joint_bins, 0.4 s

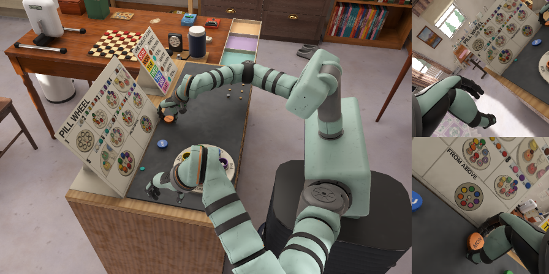R joints 88 53 -53 93 82 -102 94, 671 -168 26, 0 -1 -100, 99 -14 0, 38, tips 12 14 105, 17 65 105, 3 65 105. L joints 105 99 -52 116 124 -99 73, 510 300 209, 0 0 -100, -100 7 0, 45, tips 13 -11 105, 18 -69 106, 3 -68 105. Torso joints 113. Camera 325 713 881, 15 -68 -72, -98 -22 1

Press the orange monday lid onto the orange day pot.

128 127 128 127 127 128 128 55 130 152 120 128 112 124 129 120 126 128 128 128 128 128 128 128 144 128 128 128 128 128 128 128 128 128 128
